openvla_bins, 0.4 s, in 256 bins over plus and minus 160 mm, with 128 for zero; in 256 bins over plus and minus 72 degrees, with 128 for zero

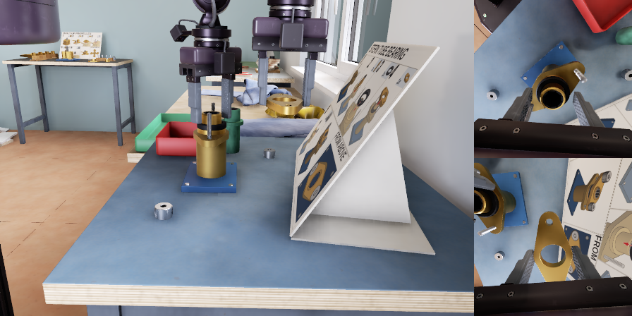R 77 -97 607, -3 95 31, 100 3 0, 59. L -47 -83 706, -2 95 31, 71 -20 67, 64. Base. Camera 273, 2 -95 -31

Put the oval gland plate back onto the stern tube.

128 128 128 128 128 128 113 149 89 141 128 128 128 97 128 128 128
